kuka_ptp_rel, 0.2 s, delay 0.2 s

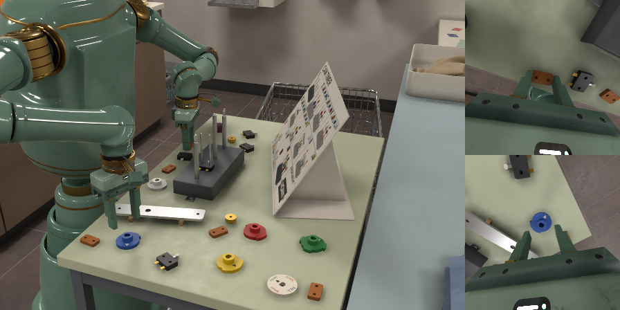R joints 105 82 -117 132 -130 88 -127, 336 -348 68, 0 0 -100, -44 -90 0, 48. L joints 51 44 -76 137 96 -124 -45, 287 153 15, 0 0 -100, 10 -100 0, 41. Torso joints 309. Base. Camera 814 -1149 662, -26 86 -44, 96 29 0

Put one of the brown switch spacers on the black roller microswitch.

L: PTP_REL {A1 0.62, A2 -0.17, A3 -0.09, A4 0.13, A5 0.77, A6 -0.32, A7 0.55}
L: GRIP(28.5)
